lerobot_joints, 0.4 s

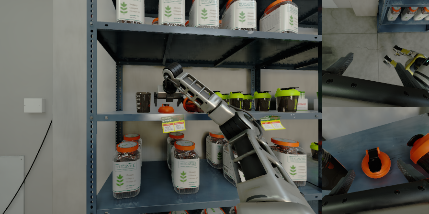R joints 149 64 -104 83 -120 99 45, 450 -534 1338, 58 -60 -54, -72 -70 0, 110. L joints 150 45 -97 75 -48 112 -14, 369 232 1330, 21 -29 -93, -86 -51 -4, 110. Torso joints 373. Camera 98 -68 1320, 65 -76 0, -76 -65 0
{"right_j1.pos": 149.2, "right_j2.pos": 63.5, "right_j3.pos": -103.9, "right_j4.pos": 82.6, "right_j5.pos": -119.8, "right_j6.pos": 99.1, "right_j7.pos": 45.5, "right_grip.pos": 100, "left_j1.pos": 149.8, "left_j2.pos": 44.9, "left_j3.pos": -97.3, "left_j4.pos": 75.1, "left_j5.pos": -47.6, "left_j6.pos": 112.1, "left_j7.pos": -14.4, "left_grip.pos": 100, "t1.pos": 373.0}

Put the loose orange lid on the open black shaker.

{"right_j1.pos": 144.9, "right_j2.pos": 64.6, "right_j3.pos": -104.9, "right_j4.pos": 79.2, "right_j5.pos": -121.7, "right_j6.pos": 92.5, "right_j7.pos": 44.7, "right_grip.pos": 100, "left_j1.pos": 149.9, "left_j2.pos": 44.9, "left_j3.pos": -97.3, "left_j4.pos": 75.1, "left_j5.pos": -47.6, "left_j6.pos": 112.1, "left_j7.pos": -14.3, "left_grip.pos": 100, "t1.pos": 373.0}
